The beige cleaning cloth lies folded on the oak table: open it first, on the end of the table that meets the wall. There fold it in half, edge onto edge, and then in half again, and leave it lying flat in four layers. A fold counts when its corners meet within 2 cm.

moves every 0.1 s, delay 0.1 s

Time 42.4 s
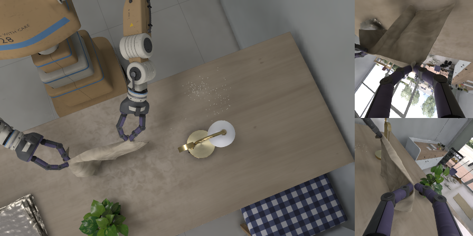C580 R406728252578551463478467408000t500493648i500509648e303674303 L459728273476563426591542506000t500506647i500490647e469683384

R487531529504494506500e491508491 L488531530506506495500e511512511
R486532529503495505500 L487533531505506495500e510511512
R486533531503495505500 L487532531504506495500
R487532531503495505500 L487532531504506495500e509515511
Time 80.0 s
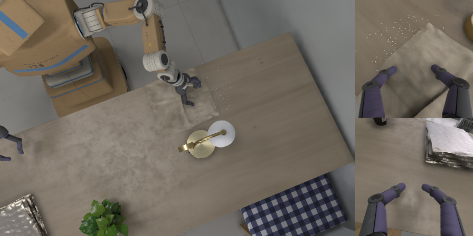C580 R337770256527574439415488449034t500474646i500525647e266714305 L524796326554581480464501407074t500545646i500454647e474732392

L526500511498501495500
L526500511498501495500
L520500509499501496500
L510500505t500500501i500501500
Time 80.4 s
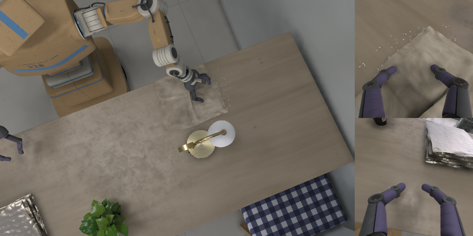C580 R337770256527574439415488449034t500474646i500525647e265714305 L535796330560577477462501407074t500545646i500454647e477736397

hold
L500499502t500501500
hold
hold
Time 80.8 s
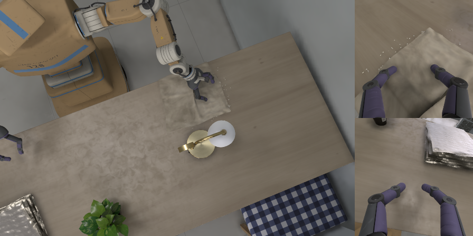C580 R337770256527574439415488449034t500474646i500525647e266714305 L536796331560576476462501407074t500545646i500455647e477736398

hold
L499499501500500500500
hold
hold
